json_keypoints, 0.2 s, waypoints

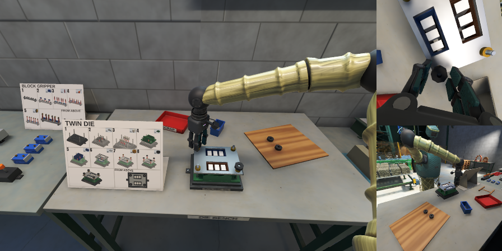R 676 -52 137, 0 0 -100, -73 68 0, 45. Base. Camera 137 -2 660, 79 -1 -62, -1 -100 0
{"arm": {"points": [676.5, -52.1, 256.7, 700.3, -74.1, 136.7, 652.7, -30.2, 136.7]}, "base": [0.0, 0.0, 0.000]}

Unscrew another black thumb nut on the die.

{"arm": {"points": [676.5, -52.6, 257.3, 687.9, -82.9, 137.3, 664.9, -22.3, 137.3]}, "base": [-0.1, 0.0, 0.000]}
